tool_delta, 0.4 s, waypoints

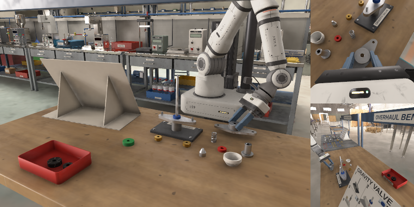R 298 373 876, -67 73 -11, -17 0 99, 47. Base. Camera 420, 0 31 95, 100 1 0

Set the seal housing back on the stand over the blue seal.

R609502381500501500492 B500500500
